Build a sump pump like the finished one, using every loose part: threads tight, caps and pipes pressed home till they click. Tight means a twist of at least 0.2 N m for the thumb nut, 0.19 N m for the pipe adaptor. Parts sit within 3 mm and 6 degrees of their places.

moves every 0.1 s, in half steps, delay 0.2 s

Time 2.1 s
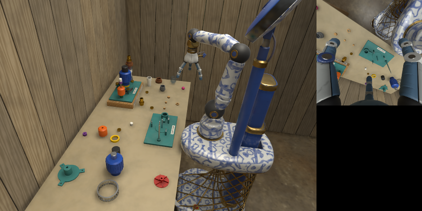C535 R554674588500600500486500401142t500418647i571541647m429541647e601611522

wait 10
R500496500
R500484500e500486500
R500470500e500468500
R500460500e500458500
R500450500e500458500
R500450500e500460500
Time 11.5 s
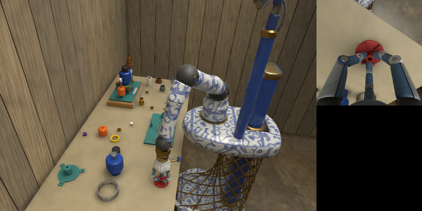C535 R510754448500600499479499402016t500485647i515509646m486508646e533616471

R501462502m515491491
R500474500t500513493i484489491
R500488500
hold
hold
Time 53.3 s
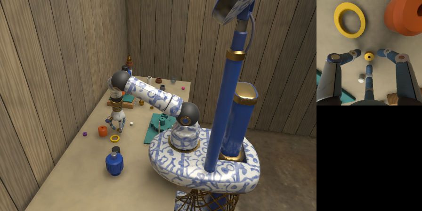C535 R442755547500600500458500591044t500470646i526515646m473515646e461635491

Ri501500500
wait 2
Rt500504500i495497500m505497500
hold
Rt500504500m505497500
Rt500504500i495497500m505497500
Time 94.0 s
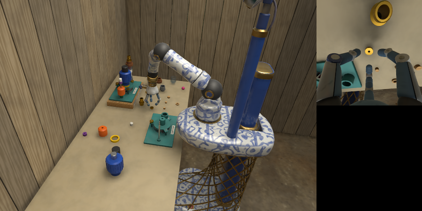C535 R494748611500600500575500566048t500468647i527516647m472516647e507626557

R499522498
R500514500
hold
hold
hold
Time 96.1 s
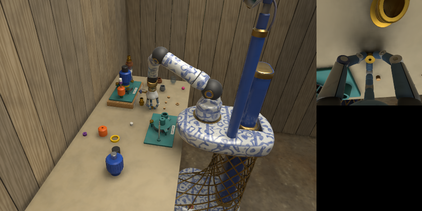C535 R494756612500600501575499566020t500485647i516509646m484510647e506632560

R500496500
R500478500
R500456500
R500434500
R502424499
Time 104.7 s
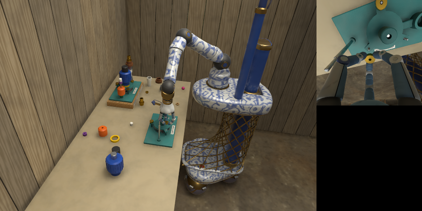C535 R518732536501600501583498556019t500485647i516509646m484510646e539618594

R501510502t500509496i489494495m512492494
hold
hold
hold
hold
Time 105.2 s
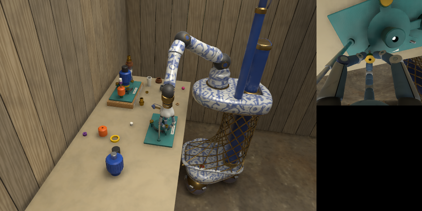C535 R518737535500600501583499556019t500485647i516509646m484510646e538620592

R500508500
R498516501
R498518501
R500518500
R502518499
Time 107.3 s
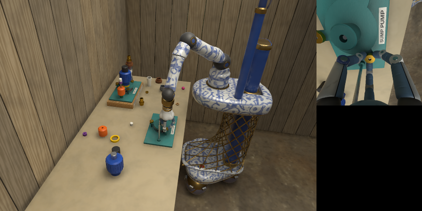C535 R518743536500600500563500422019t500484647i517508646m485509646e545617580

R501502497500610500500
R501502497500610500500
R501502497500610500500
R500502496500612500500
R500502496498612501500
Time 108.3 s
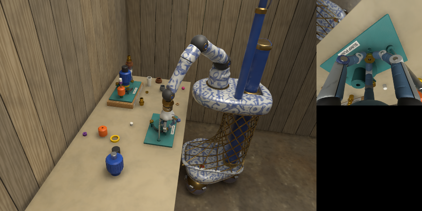C535 R519743535500600500401500484019t500484647i516508645m484508646e558615564

R497500499501612502500
R497500499500604500500
R498500501500562500500
R498500501500522500500
Ri486492493m516491492
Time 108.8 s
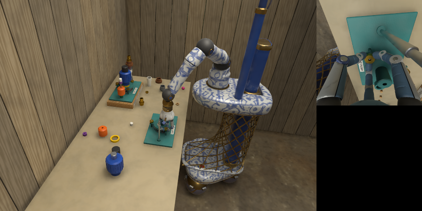C535 R518743535500600500432500573019t500484647i515509645m484508646e565617556

hold
Rt500511495i489494495m512493494
R499498503500496500500t500504498i496498498m504497498
R499496503500486500500t500499500i500501500m499500500
R502492503500448500500t500499500i501501500m499501500
R502488503500406500500t500499500i501501500m499501500
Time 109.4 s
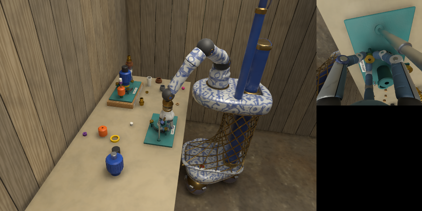C535 R518743535500600500434500575020t500483647i516509646m483508646e566617555

R501486502500388500500t500499499i501500499m498502499
R500488500500386500500t500497499i503501499m497502500
R500494500500386500500t500495500i503501500m498501500
R500498500500386500500i502501501m499501501
R500500500499386498500e476498526
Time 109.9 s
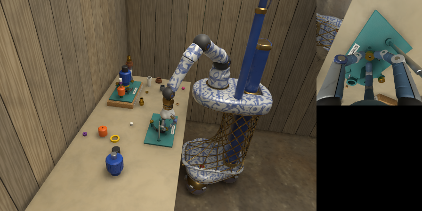C535 R519740535499600500400499493027t500480646i519511645m480510646e561613562

R501500502501386497500t500499500
R500500500502386499500m500501500
R499500498500386500500
R500500500500386500500
R501500502500386500500
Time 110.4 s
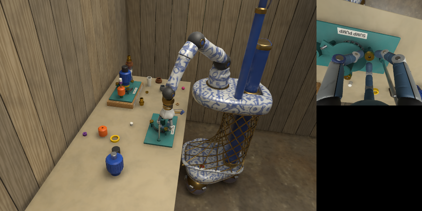C535 R519740535500600500461500408031t500476647i520512646m480512647e555613570

R501498502499386498500
R500498500499386498500
R500500500500386500500
R500502500500386500500
R500504500500386500500
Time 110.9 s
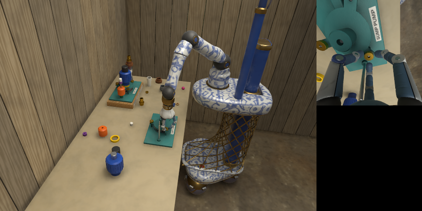C535 R519740536501600500564500423031t500476647i520512646m480512646e547615579

R500506500500386500500
R500508500500386500500
R500508500500394500500
R500504500500434500500
hold
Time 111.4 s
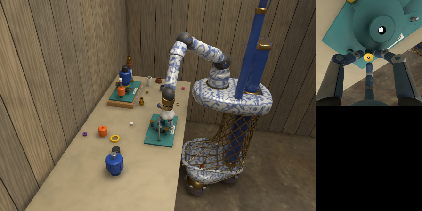C535 R519742536500600501598500521031t500476647i520512646m480512646e540620587

R500500500
hold
Rt500503500i498499500m502499500
Rt500505500i496498500m504498500
Rt500505500i496498500
Rt500504500i496498500m504497500
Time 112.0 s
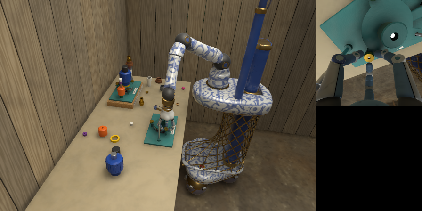C535 R519742536500600501592500539030t500477647i520512646m480512646e538621589

Rt500503499i498499499m502498499
Rt500508496i491494495m509495495
R500500500500506500500t500514493i484490491m515491491
R501500502500548500500t500510495i490493494m510494494
R501498502498592501500t500510495i489493494m510494494
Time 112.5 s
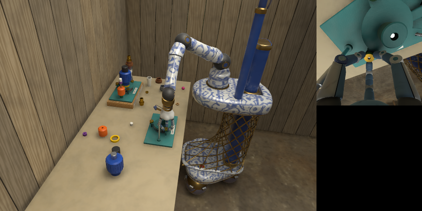C535 R519742536500600501592500538021t500481647i516509646m485509646e538621589

R501498502500612500500t500511495i487494494m512493494
R501498502500616500500t500513494i485493492m513491493
R501498502500614500500t500514493i483492491m515490491
R501498502500616500500t500515493i483491490m516489490e529486463
R502498499500616500500m517489490
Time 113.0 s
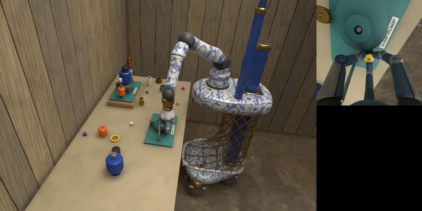C535 R519742536500600500592500461020t500482646i515508646m485509645e543618583

R502498499500614500500
R503498501500614500500
R503498501500614500500
R503500501500614500500
R503500501500614500500
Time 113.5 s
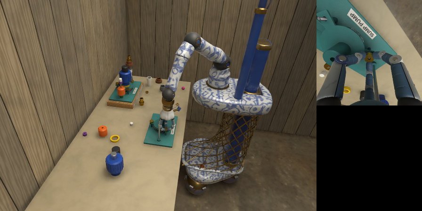C535 R519742535500600500495500400019t500483646i515509645m485509645e550615574

R501498502500614500500
R501498502500616500500
R503500501500616500500
R503500501500614500500
R503500501500614500500
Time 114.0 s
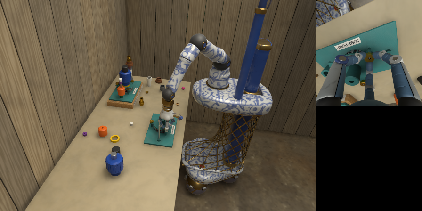C535 R519742535499600499409499459019t500483646i515509645m485510645e557614566

R501500502500614500500
R501500502500614500500
R501500502500608500500
R500500500500566500500i481491489m515488490
hold
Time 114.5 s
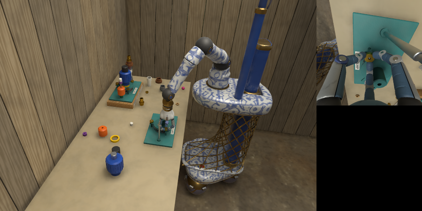C535 R518742535499600500422500562019t500483646i516509645m486510645e564616558

hold
Rt500509496i488495494m509491494
R501500502500500500500
hold
R501500502500498500500t500505498i493497497m505496497
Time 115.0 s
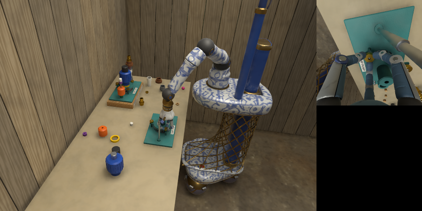C535 R518742535499600500435500576019t500483646i515509645m485509645e566617555

R501500502500496500500t500501500i499500500m501500500
R503498501500470500500t500499500i501500500m499501500
R503494501500424500500t500499500i501501500m499501500
R500492500500394500500t500498499i501500499m498501499
R500490500500386500500t500497499i501500499m498501500
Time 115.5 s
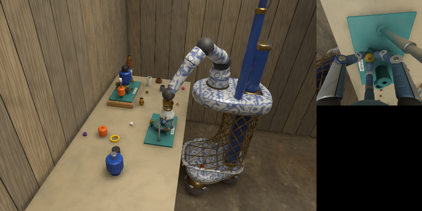C535 R518742535499600500422500563023t500481647i517511646m484510646e565616556

R500492500500386500500t500498500
R500496500500386500500t500498501i502501501m498501501e480494524
R498498501500386500500t500498501
R500500500502386499500m498500501
R500500500502386499500
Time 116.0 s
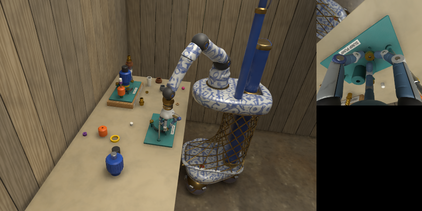C535 R519740535499600499408499460028t500478646i519512646m482512646e559613564

R500500500500386500500t500499500i501500500
R498498501499388498500
R498498501499388498500
R500500500500386500500
R502500499500386500500
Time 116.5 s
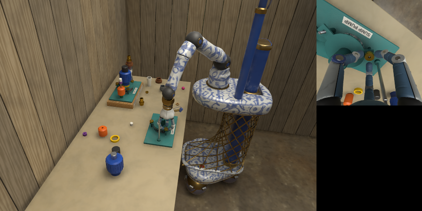C535 R519740535501600500493500400031t500476647i520512646m480511646e552613572

R500500500500386500500
R500500500500386500500m499501500
R501502502500386500500
R500506500500388500500
R500508500500386500500
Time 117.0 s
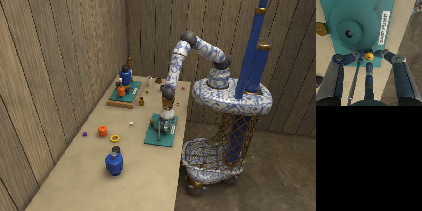C535 R519740536500600500586500449031t500476647i520512646m480512647e545616581

R500508500500386500500
R500506500500414500500
R500504500500460500500
hold
hold
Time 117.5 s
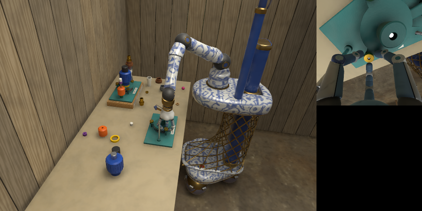C535 R519742536500600501592500539032t500476647i520512646m479512647e538622589

hold
hold
R501500502
hold
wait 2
Rt500505500i496498500m504497500
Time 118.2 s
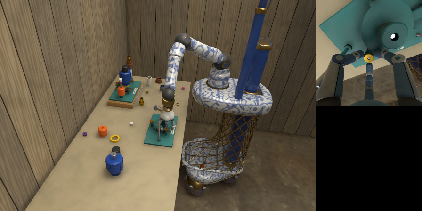C535 R519743536500600501592500540032t500476647i520512646m479512647e538622589

hold
Rt500505500i496498500m504497500
Rt500501500i499500500m501500500
Rt500505497i495497497m506497497
Rt500511494i487493493m513493493
Rt500516492i482489489m518489489
hold
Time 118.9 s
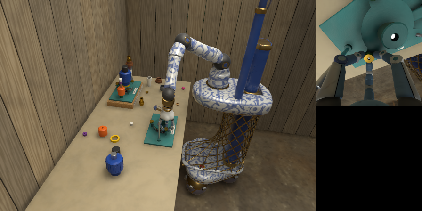C535 R519743536500600501592500539022t500481646i516509646m484509646e538622589

R501498502500526500500t500515493
R501498502500574500500
R501498502500606500500e525480468
R501498502500614500500
R501498502500616500500
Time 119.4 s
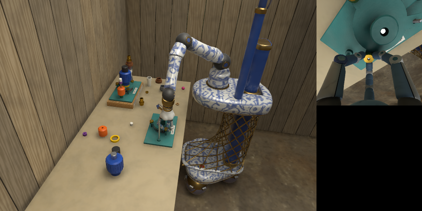C535 R519743536500600501600500504019t500481646i515508645m485509645e540621587

R501498502500614500500
R501498502500614500500
R501498502500614500500i485491491m516487490
R501498502500614500500
R501498502500614500500
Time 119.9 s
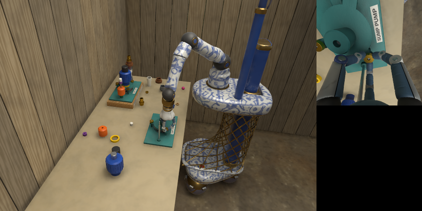C535 R519743535500600500548499413019t500482646i514508645m485510645e546616578

R501498502502616499500
R501498502502614499500
R501498502500614500500i484491491m516486489
R502498503500616500500
R502498503500616500500
